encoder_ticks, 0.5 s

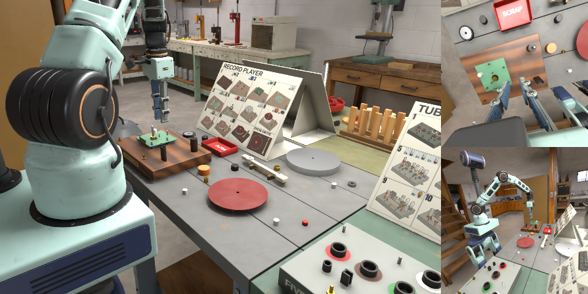R joints -34 42 24 85 -18 57 62, 393 434 163, 0 0 -100, 1 -100 0, 28. Torso joints 440. Base. Camera -65 -474 487, 56 73 -40, 79 -61 0
1656,2522,2316,3010,1839,2700,2757,28,440,0,0,2048

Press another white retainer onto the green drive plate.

1763,2397,2310,3298,1855,2537,2702,31,440,0,0,2048
